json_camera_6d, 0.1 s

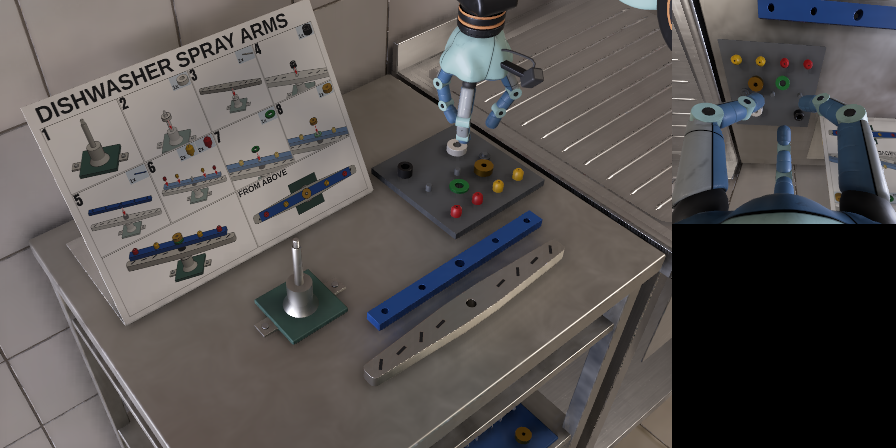R 187 -143 1056, 2 73 69, -98 15 -13, 43, tips 0 -34 146, 24 14 146, -24 14 146. Camera 775, -2 -72 -70
{"arm": {"position": [0.187, -0.143, 1.056], "rotation": [0.195, 0.672, -0.714, -0.980, 0.151, -0.126], "gripper": 0.043, "thumb": [0.000, -0.034, 0.146], "index": [0.024, 0.014, 0.146], "middle": [-0.024, 0.014, 0.146]}}

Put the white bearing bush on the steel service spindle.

{"arm": {"position": [0.188, -0.155, 1.110], "rotation": [0.161, 0.686, -0.710, -0.987, 0.127, -0.102], "gripper": 0.042, "thumb": [0.000, -0.032, 0.147], "index": [0.028, 0.016, 0.147], "middle": [-0.028, 0.016, 0.147]}}
